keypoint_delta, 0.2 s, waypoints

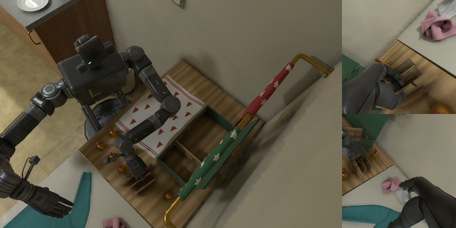R -382 990 69, 0 100 0, 90 0 -44, 96, tips 15 -12 123, 21 106 124, 4 106 125, -13 107 122, -28 104 102. L -101 1214 215, 0 100 -1, -60 0 80, 14, tips 15 -33 124, 24 -62 125, 6 -62 125, -10 -40 66, -21 -39 59. Base. Camera 2052, 6 91 41, 100 -7 0

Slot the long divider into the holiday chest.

R500500500500500500500500500t500500500i500500500m500500500r500500500l500500500 L500506500497500504502500497t500500500i500500500m500500499r500500500l500500500 B500500500
